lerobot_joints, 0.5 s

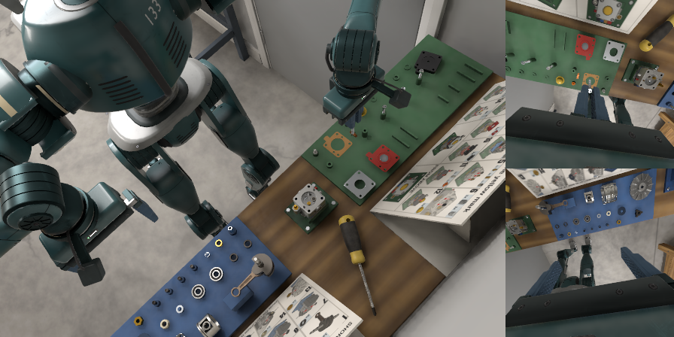R joints 95 57 -65 121 -71 113 -111, 348 -229 298, 0 0 -100, 0 -100 0, 110. L joints 72 54 -68 114 -96 101 58, 414 231 151, 0 0 -100, 0 -100 0, 8. Torso joints 479. Base. Camera 692 -94 888, -42 14 -89, 66 72 -20
{"right_j1.pos": 95.4, "right_j2.pos": 56.6, "right_j3.pos": -64.6, "right_j4.pos": 121.2, "right_j5.pos": -70.7, "right_j6.pos": 113.5, "right_j7.pos": -110.6, "right_grip.pos": 100, "left_j1.pos": 72.3, "left_j2.pos": 54.1, "left_j3.pos": -67.6, "left_j4.pos": 114.4, "left_j5.pos": -96.2, "left_j6.pos": 101.4, "left_j7.pos": 57.5, "left_grip.pos": 7, "t1.pos": 479.0, "forward.pos": 0.0, "left.pos": 0.0, "turn_left.pos": 0.0}

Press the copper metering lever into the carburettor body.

{"right_j1.pos": 95.4, "right_j2.pos": 56.6, "right_j3.pos": -64.6, "right_j4.pos": 121.3, "right_j5.pos": -70.8, "right_j6.pos": 113.4, "right_j7.pos": -110.6, "right_grip.pos": 100, "left_j1.pos": 78.8, "left_j2.pos": 32.7, "left_j3.pos": -75.5, "left_j4.pos": 106.5, "left_j5.pos": -96.7, "left_j6.pos": 100.6, "left_j7.pos": 71.9, "left_grip.pos": 0, "t1.pos": 479.6, "forward.pos": -0.1, "left.pos": 0.1, "turn_left.pos": 0.0}
